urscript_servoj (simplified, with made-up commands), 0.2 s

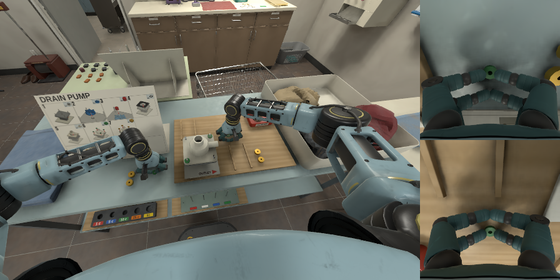R joints 74 34 -95 80 79 -74 -42, 521 -168 5, 0 0 -100, 1 100 0, 0, tips 19 -6 108, 19 7 108, -19 14 108, -19 -13 108. L joints 62 51 -88 108 67 -78 -30, 416 192 -7, 0 0 -100, 0 100 0, 10, tips 19 13 107, 19 -13 107, -19 -6 108, -19 7 108. Torso joints 713. Base. Head -9 54. Camera 125 -11 583, 57 -9 -81, -15 -99 0
right: servoj([1.2927, 0.5969, -1.6508, 1.3984, 1.3760, -1.2969, -0.7280])
right: rq_move(255)
right: set_thumb([0.019, -0.006, 0.108])
right: set_index([0.019, 0.007, 0.108])
right: set_middle([-0.019, 0.014, 0.108])
right: set_ring([-0.019, -0.013, 0.108])
left: servoj([1.0843, 0.8914, -1.5302, 1.8916, 1.1642, -1.3528, -0.5293])
left: rq_move(231)
left: set_thumb([0.019, 0.013, 0.107])
left: set_index([0.019, -0.013, 0.107])
left: set_middle([-0.019, -0.006, 0.108])
left: set_ring([-0.019, 0.007, 0.108])
set_torso([0.713])
set_base([0.000, 0.000, 0.0000])
set_head([-0.1515, 0.9506])

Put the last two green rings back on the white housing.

right: servoj([1.2969, 0.5985, -1.6477, 1.3986, 1.3805, -1.3041, -0.7311])
right: set_thumb([0.019, -0.005, 0.107])
right: set_index([0.019, 0.004, 0.106])
right: set_middle([-0.019, 0.011, 0.107])
right: set_ring([-0.019, -0.010, 0.107])
left: servoj([1.0886, 0.8936, -1.5268, 1.8949, 1.1688, -1.3581, -0.5304])
left: rq_move(237)
left: set_index([0.019, -0.012, 0.107])
left: set_middle([-0.019, -0.005, 0.107])
left: set_ring([-0.019, 0.005, 0.106])
